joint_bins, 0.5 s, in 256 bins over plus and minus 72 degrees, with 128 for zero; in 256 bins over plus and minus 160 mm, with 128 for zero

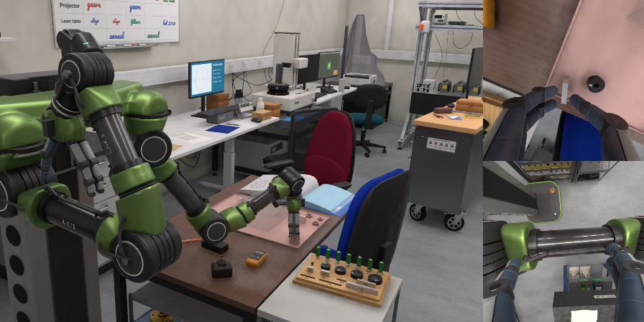R joints 2 78 132 1 111 -1, 252 -229 1261, 0 0 -100, 100 0 0, 126, tips 0 -75 146, 12 74 147, -12 74 147. L joints 55 28 90 -23 -91 -132, 394 711 799, 13 -6 -99, -29 95 -10, 18, tips 0 18 145, 12 -17 147, -12 -17 147. Torso joints 469. Base. Camera 978 -837 1586, -45 84 -29, 88 48 3

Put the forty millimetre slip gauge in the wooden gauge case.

128 128 128 128 128 128 255 128 128 128 128 128 128 128 128 128 128 127 126 128 131 129 36 128 128 128 128 128 128 128 128 128 128 128 128 128
